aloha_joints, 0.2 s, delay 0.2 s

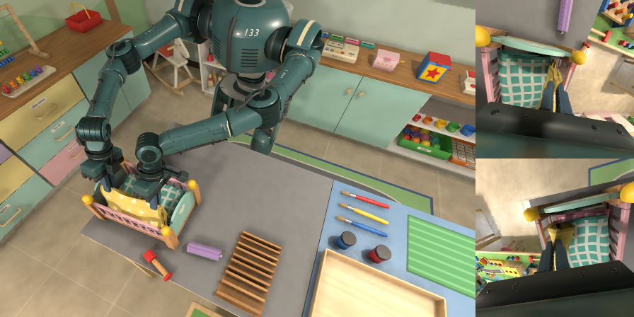R joints 83 13 -85 47 75 -73 -64, 673 -117 173, 28 4 -96, -94 -17 -29, 6. L joints 91 3 -104 48 -94 71 -33, 645 43 172, 28 4 -96, 95 16 28, 6. Torso joints 445. Base. Camera 806 393 846, -52 -27 -81, -50 86 4
[1.581, 0.056, -1.806, 0.846, -1.649, 1.237, -0.570, 0.06, 1.451, 0.221, -1.484, 0.822, 1.310, -1.276, -1.122, 0.06, 0.445, 0.000, 0.000, 0.000]

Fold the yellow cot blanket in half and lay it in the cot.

[1.557, 0.093, -1.813, 0.947, -1.640, 1.251, -0.507, 0.06, 1.413, 0.281, -1.493, 0.942, 1.306, -1.313, -1.061, 0.06, 0.445, 0.000, 0.000, 0.000]
